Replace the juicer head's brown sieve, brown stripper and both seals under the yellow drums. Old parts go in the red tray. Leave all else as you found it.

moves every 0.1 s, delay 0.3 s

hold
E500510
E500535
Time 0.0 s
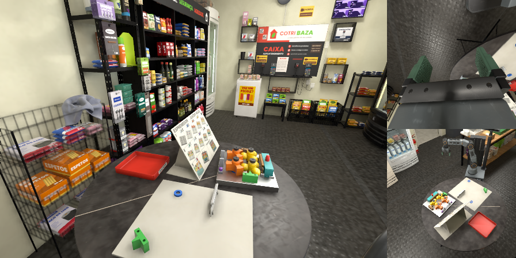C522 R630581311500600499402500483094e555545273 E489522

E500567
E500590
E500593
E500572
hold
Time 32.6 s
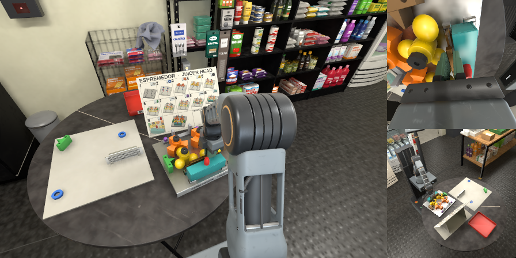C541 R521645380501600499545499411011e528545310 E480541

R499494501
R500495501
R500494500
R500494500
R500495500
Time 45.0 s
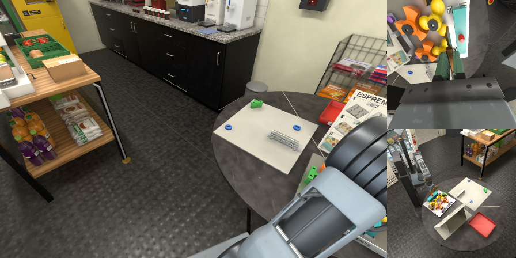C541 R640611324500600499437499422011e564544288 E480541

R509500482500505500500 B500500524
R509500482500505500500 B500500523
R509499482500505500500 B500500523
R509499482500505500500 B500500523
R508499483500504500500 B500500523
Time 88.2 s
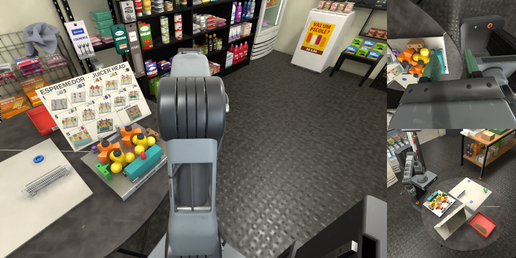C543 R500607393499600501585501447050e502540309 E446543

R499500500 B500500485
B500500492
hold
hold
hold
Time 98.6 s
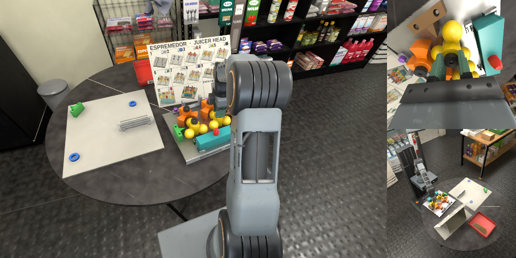C549 R531639398501600499513499401027e532549322 E480549

R501498501500485500500
R500498501500483500500
R500498501501483500500
R500498501500484500500
R500498501500484500500
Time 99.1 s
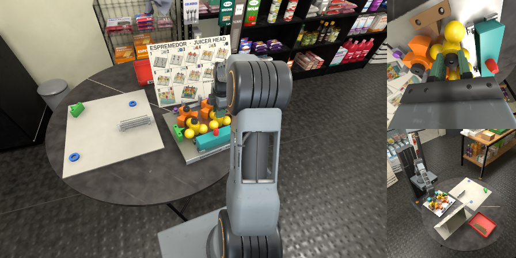C549 R531639398501600499527499404027e532549322 E480549

R500498501501485500500
R500498500501488500500
R500498500500491500500
R500498500500493500500
R499498500
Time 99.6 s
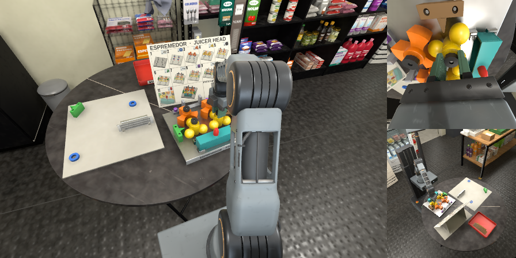C549 R531639397501600500553499415027e532549322 E480549

R499498500500498500500
hold
R499498500500499500500
hold
hold
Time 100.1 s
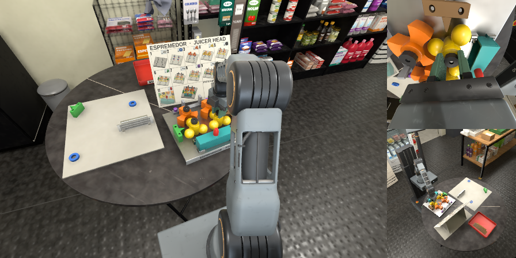C549 R531639397501600500562499422027e531549322 E480549

R499498500500497500500
R499498500500493500500
R499498500500489500500
R499498500500485500500
R499498499500484500500
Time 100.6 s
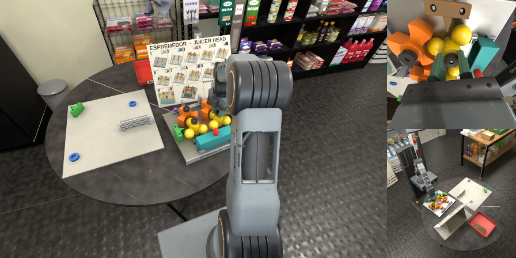C549 R531639397501600500565499424027e532549322 E480549

R499497499500483500500
R499497499500483500500
R499497500500483500500
R500497500500484500500
R500497500500484500500
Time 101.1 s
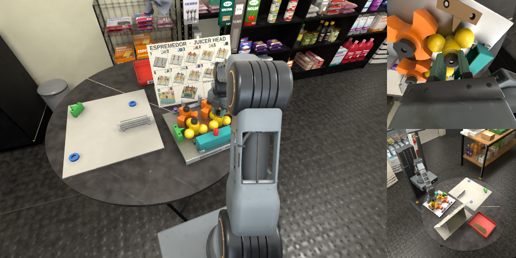C549 R531639397501600500583499444027e532549321 E480549

R500497500500485500500
R499498500500488500500
R499498500500491500500
R500497500500493500500
R500497501500496500500
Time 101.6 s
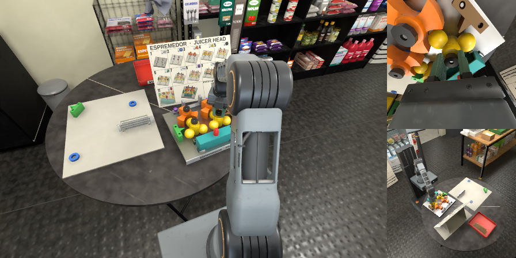C549 R531639397501600500595499470027e532549322 E480549

R500497501500498500500
hold
hold
hold
R500496501
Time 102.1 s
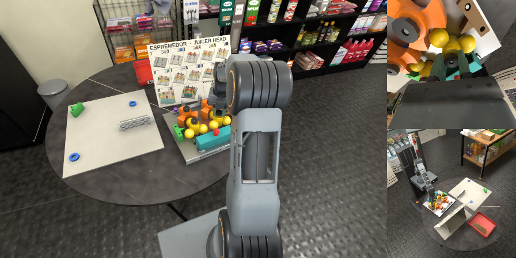C549 R531639397501600500598499478027e532549322 E480549

hold
R500495501
R500494501
R500493501
hold
hold
R500496501
R500499501
hold
R500500501
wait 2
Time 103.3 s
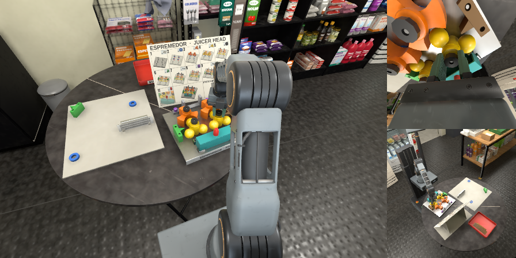C549 R531639397501600500598499478027e532549322 E480549

R500500501500500500515
R500500501500500500512
hold
hold
R500500499500500500500
hold
R501500500
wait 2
